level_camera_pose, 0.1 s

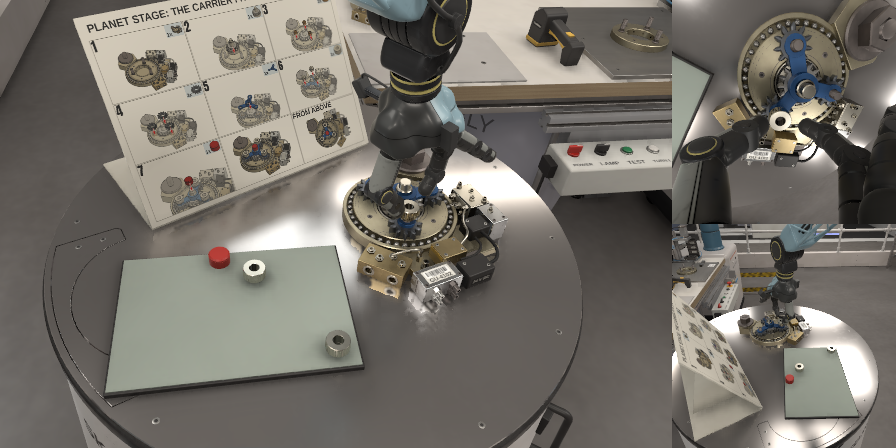R 140 491 610, 14 98 11, 75 -18 63, 35, tips 0 -30 176, 30 119 162, 0 28 178, -30 125 156. Base. Camera 584, 5 67 74, 100 -7 0
R535623402514598511575482563035t500500500i500500500m500500500r500500500 B500500500

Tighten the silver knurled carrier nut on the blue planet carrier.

R535623402509598515547482587035i500503497
